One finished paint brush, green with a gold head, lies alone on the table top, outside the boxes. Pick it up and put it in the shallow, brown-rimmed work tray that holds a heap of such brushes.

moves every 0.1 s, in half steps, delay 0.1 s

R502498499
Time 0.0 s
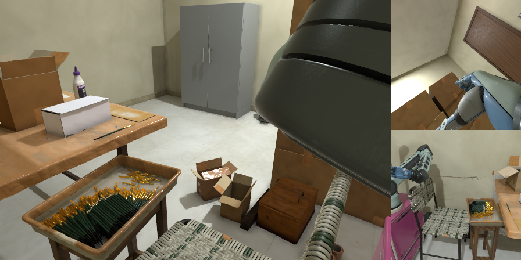C522 R588519413524483596590466472081t513490603i518589604m503589605r489590602l476588586e525507282

Rm500499500
Ri498500500m500484499r500491501l500498501
Ri496500500m500463488r500464495l502480506
Ri496500500m501452468r502446473l505455497
Ri497500500m502463463r502455456l506448474
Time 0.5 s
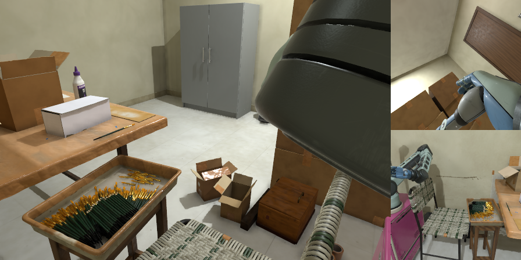C522 R588519413524483596590466472074t513490603i515589604m503563600r489567602l477577590e525507282

Rm502483472l504465460
hold
Rm500498494l500499486
Rt500501500m500500496r500501495l500501495
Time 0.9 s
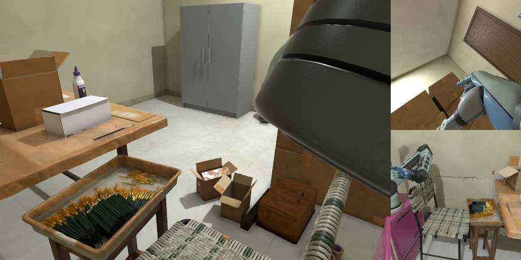C522 R588519413524483596590466472061t513489603i513589604m505537566r491533560l482532553e525507282

R498500501498498501500t500508501i499492501
R492500506492494501500t500511498i500489497
R481500511485490500500t500514492i500487493r500500499
R473502514480488500500t500513487i500488487
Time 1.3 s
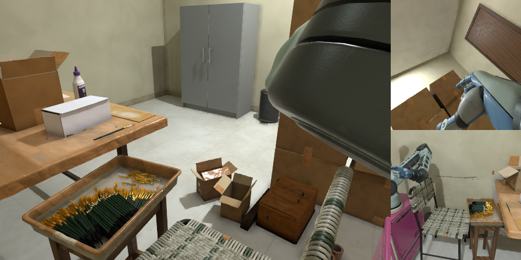C522 R586520414521487597590465476047t513499603i513579604m505537563r491534555l482533550e527506281

R466504518478484499500t500510488i500490489
R461506520473478499500t500511493i500490494
R456506520471476498500t501510497i501490498
R456506520471474498500t501512499i501488500
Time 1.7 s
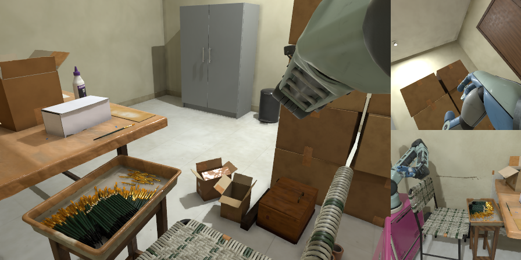C522 R577522418508505600592461495026t513513591i513565592m505537563r491534555l482533550e535496277

R454508521471472500500t501506500i500499499
R455508518473472499500t500506498i501494497m500500498r500500499l501500499
R456508515473472499500t500496500i501497500m500500499r501500500l501500500
R458508515474472501500t500499500i500496501r500500501
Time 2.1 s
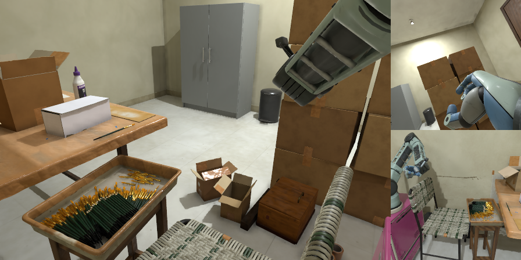C522 R567524422488525596590462521013t514522590i514558590m505537562r491534555l482533550e548485276

R458510515474472501500t500500501m500500501r500500501
R460510514474472501500
R459510512475470503500t500504500i500499500
R459510512477470504500t501510496i502489495m500500499r500500498l500500499
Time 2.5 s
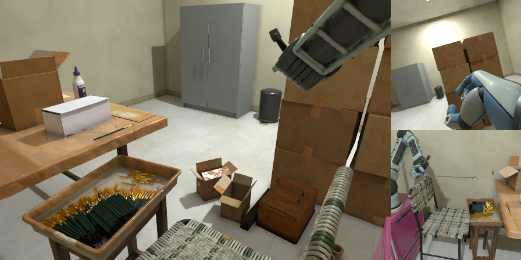C522 R558527425471541586584468543012t514521591i514556592m505537562r492534556l483533550e561474279

R460510509477470504500t500502500i500499500m500499500r500500499l499500500
R462510508476470504500t501507497i501493497m500500499r500500498l500500499
R460508509476468506500t500497502i499506502m500500501r500500501l500500501
R460508509477468508500
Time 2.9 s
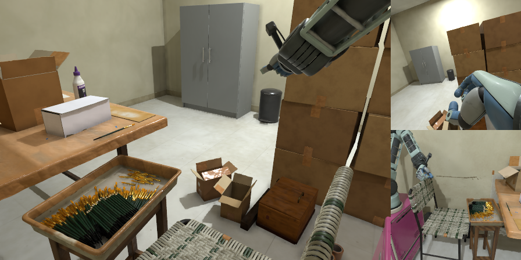C522 R547530427450556566571482568003t514528589i515550590m505536562r492534554l482533549e574463287

R461508507479470507500i499505502r500500501
R459508507479470507500
R458508510479468507500t500499500
R457508511479468507500
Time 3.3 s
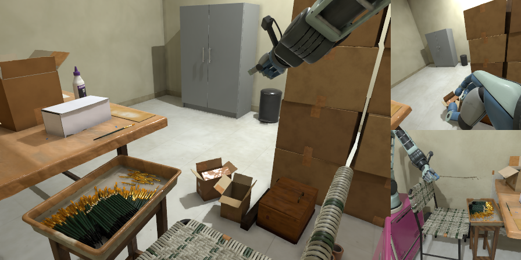C522 R537533428434561544554498584008t514525591i514555592m505537563r492534556l482533550e591454302

R453506513479468507500
R449506514481466506500
R447508518484466507500
R440512523485466507500
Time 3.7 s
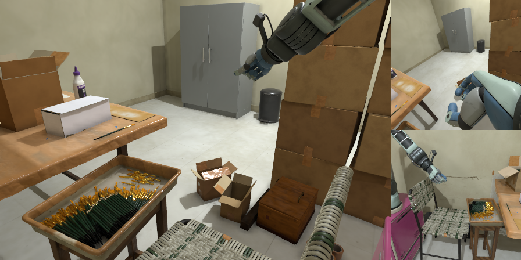C522 R526535430424563516531513594009t514524590i514555592m505537563r492534556l482533550e605449323

R431514527488464503500
R423516535493462503500
R414524537496462502500
R408530544499464498500
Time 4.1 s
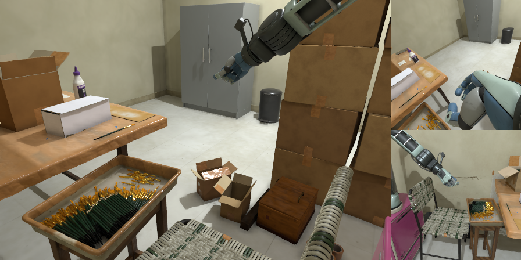C522 R510539436421561490504521598009t514524590i514555592m505537563r492534556l482533550e614451351

R404534541503464497500e468550629
R406538540507468497500e461554618
R407540542513470494500e447556601
R402540536516470493500
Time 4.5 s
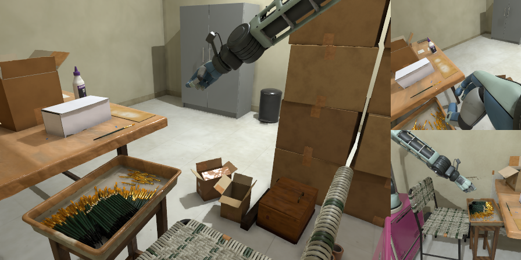C522 R493546444427564474483520597009t514524590i514555592m505537563r492534556l482533550e607461379

R403542533518472492500
R407542531520474491500
R405542528522472490500
R404538526524472489500
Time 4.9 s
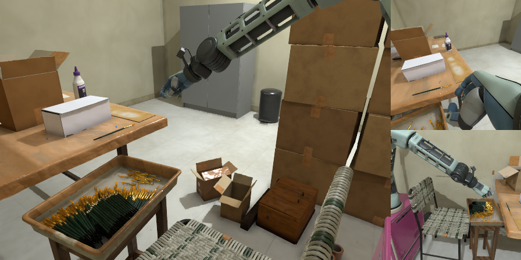C522 R469557452440573468460508591009t514524590i514555592m505537563r492534556l482533550e591473394

R407536522526474488500
R410534519526474488500
R411532516526474488500
R414530513525474487500
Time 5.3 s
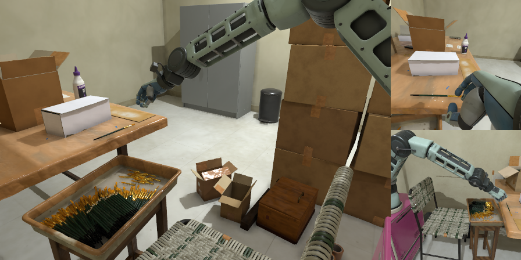C522 R449566457454584471442496581009t514524590i514555592m505537563r492534556l482533550e573487401

R413528507522474486500
R414528504520474486500
R421530501515474484500
R435530497506476484500
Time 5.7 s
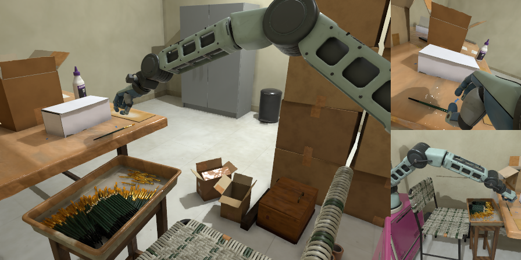C522 R430573459469592477426492567009t514524590i514555592m505537563r492534556l482533550e555502403

R455524494499484487500
R473518493494490492500
R489508494496494495500
hold
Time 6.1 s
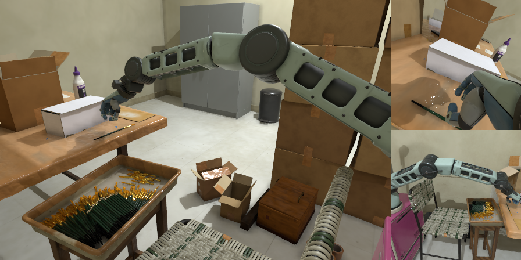C522 R422579458480594473418500558009t514524590i514555592m505537563r492534556l482533550e543518404

hold
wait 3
R502494499
hold
hold
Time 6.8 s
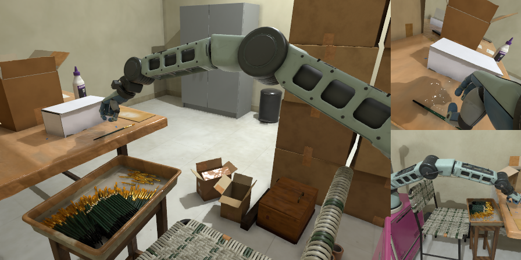C522 R422579458480594472418500557009t514524590i514555592m505537563r492534556l482533550e542520404

hold
R505502498
R513506499
R520514500
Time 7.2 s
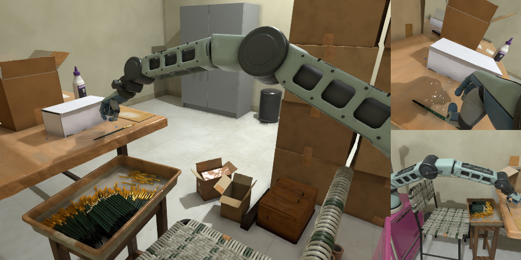C522 R422579458480594472418500557009t514524590i514555592m505537563r492534556l482533550e542519404

R522522501
R522528501
R522532499500498500500
R514530498
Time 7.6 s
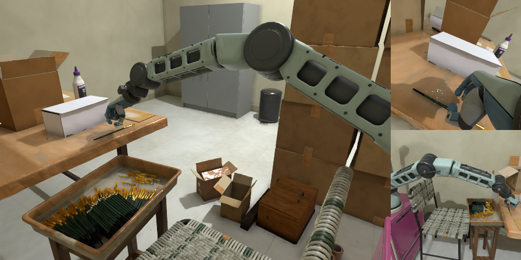C522 R426583458480594472418500557009t514524590i514555592m505537563r492534556l482533550e546517406

R509524500
R504516498
R501510497
R499506498
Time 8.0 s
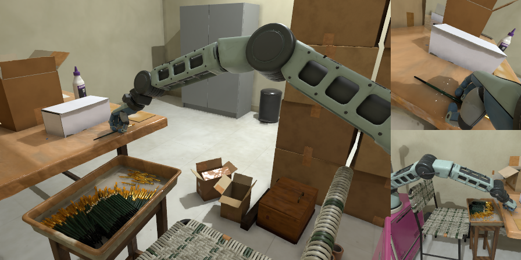C522 R429590458481594472418500557009t514524590i515555591m505537563r492534556l482533550e547518408

hold
Rt500504501i501496501
hold
Ri500496501
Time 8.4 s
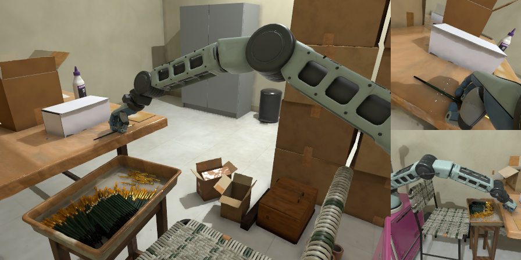C522 R429590459481594472418500557008t515525590i515554591m505537563r492534556l482533550e547518408

Rt499503500i500495500
Ri500495500
Rt499497500i500495500
Ri500496500
